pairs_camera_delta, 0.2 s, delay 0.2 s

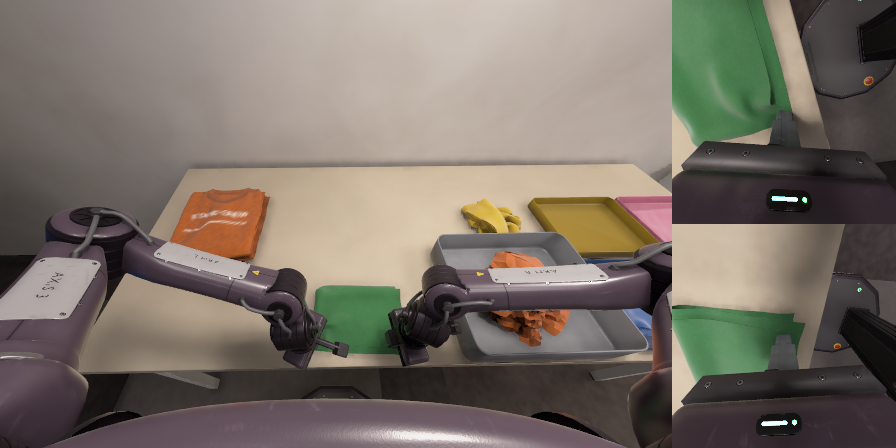R 151 304 611, -7 58 81, 17 81 -57, 0. L -55 305 611, 11 55 83, -41 79 -47, 0. Base. Head 0 50. Camera 681, 0 -64 -77

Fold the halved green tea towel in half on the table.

R: position x=+13 y=+1 z=+2 rotation rx=-0.1 ry=+0.2 rz=-0.2 | L: position x=-1 y=+4 z=+3 rotation rx=-0.3 ry=-0.2 rz=+0.2 | base forward=+0 left=+0 turn_left=+0.0
